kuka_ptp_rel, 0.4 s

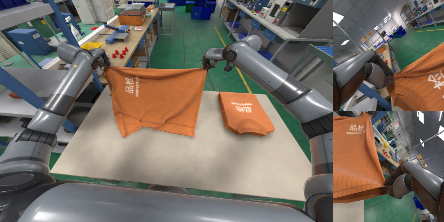R joints 56 56 -43 92 73 -48 -19, 731 -170 310, 40 0 -92, 54 81 24, 0, tips 15 41 122, 24 49 124, 6 51 124, -13 47 121. L joints 28 52 -8 92 39 -53 20, 719 414 304, 40 0 -92, -92 -2 -40, 0, tips 17 -34 123, 24 -48 124, 6 -49 125, -13 -48 121. Torso joints 709. Base. Head 5 52. Camera 125 7 657, 61 5 -79, 9 -100 0

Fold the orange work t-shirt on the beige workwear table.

R: PTP_REL {A1 2.23, A2 2.15, A3 0.98, A4 0.70, A5 0.20, A6 1.16, A7 0.76}
L: PTP_REL {A1 3.47, A2 0.15, A3 0.37, A4 0.21, A5 -1.19, A6 -0.17, A7 0.77}
